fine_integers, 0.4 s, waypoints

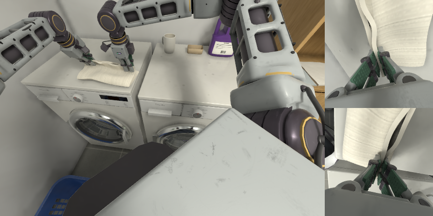R 632 -251 59, 14 -14 -98, 70 -69 19, 5. L 801 -110 63, 33 -32 -89, -63 63 -46, 7. Camera 88 -48 423, 50 -38 -78, -61 -79 0
63238,-25102,5873,27346,11355,1100,504,80050,-11007,6350,-11071,26633,-6473,650

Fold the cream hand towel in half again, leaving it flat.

63391,-25313,5680,27347,11361,1093,44,80849,-11651,5652,-10964,26316,-7060,641
